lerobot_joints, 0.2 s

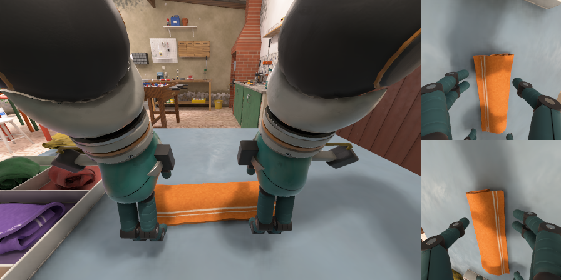R joints 101 45 -104 126 -125 70 114, 404 -81 59, 42 -1 -91, -91 1 -42, 77, tips 0 -48 146, 12 46 147, -12 46 147. L joints 106 44 -110 128 -125 65 117, 395 85 57, 41 0 -91, 91 -1 41, 77, tips 0 48 146, 12 -46 147, -12 -47 147. Torso joints 482. Base. Head 0 24. Camera 200 0 251, 91 0 -41, 0 -100 0
{"right_j1.pos": 100.9, "right_j2.pos": 44.6, "right_j3.pos": -104.1, "right_j4.pos": 125.9, "right_j5.pos": -124.6, "right_j6.pos": 69.6, "right_j7.pos": 113.8, "right_grip.pos": 61, "right_thumb_x.pos": 0.0, "right_thumb_y.pos": -47.5, "right_thumb_z.pos": 145.8, "right_index_x.pos": 11.5, "right_index_y.pos": 46.4, "right_index_z.pos": 147.0, "right_middle_x.pos": -11.5, "right_middle_y.pos": 46.4, "right_middle_z.pos": 147.2, "left_j1.pos": 106.0, "left_j2.pos": 43.9, "left_j3.pos": -110.1, "left_j4.pos": 127.7, "left_j5.pos": -124.7, "left_j6.pos": 65.1, "left_j7.pos": 117.3, "left_grip.pos": 61, "left_thumb_x.pos": 0.0, "left_thumb_y.pos": 47.6, "left_thumb_z.pos": 146.0, "left_index_x.pos": 11.5, "left_index_y.pos": -46.4, "left_index_z.pos": 147.0, "left_middle_x.pos": -11.5, "left_middle_y.pos": -46.5, "left_middle_z.pos": 146.9, "t1.pos": 481.9, "forward.pos": 0.0, "left.pos": 0.0, "turn_left.pos": 0.0, "pan.pos": 0.0, "tilt.pos": 24.2}

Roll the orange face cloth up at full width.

{"right_j1.pos": 101.3, "right_j2.pos": 45.4, "right_j3.pos": -102.5, "right_j4.pos": 119.0, "right_j5.pos": -111.7, "right_j6.pos": 64.6, "right_j7.pos": 102.2, "right_grip.pos": 73, "right_thumb_x.pos": 0.0, "right_thumb_y.pos": -54.5, "right_thumb_z.pos": 145.7, "right_index_x.pos": 11.5, "right_index_y.pos": 53.4, "right_index_z.pos": 147.0, "right_middle_x.pos": -11.5, "right_middle_y.pos": 53.4, "right_middle_z.pos": 147.2, "left_j1.pos": 106.6, "left_j2.pos": 45.1, "left_j3.pos": -109.1, "left_j4.pos": 120.9, "left_j5.pos": -111.0, "left_j6.pos": 59.1, "left_j7.pos": 104.5, "left_grip.pos": 73, "left_thumb_x.pos": 0.0, "left_thumb_y.pos": 54.7, "left_thumb_z.pos": 145.9, "left_index_x.pos": 11.5, "left_index_y.pos": -53.4, "left_index_z.pos": 146.9, "left_middle_x.pos": -11.5, "left_middle_y.pos": -53.6, "left_middle_z.pos": 146.9, "t1.pos": 481.8, "forward.pos": 0.0, "left.pos": -0.1, "turn_left.pos": 0.0, "pan.pos": 0.0, "tilt.pos": 24.1}
